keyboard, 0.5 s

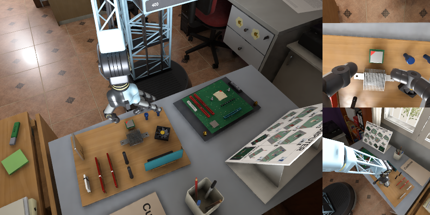R -144 723 515, 0 100 0, 92 0 39, 59, tips 0 -47 173, 30 125 156, 0 35 161, -30 125 156. Camera 1552, -1 79 61, 100 1 0

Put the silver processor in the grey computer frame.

> f12 x8 thumb 0 5 -8 index 0 -1 0 middle 0 0 -1 ring 0 -1 0
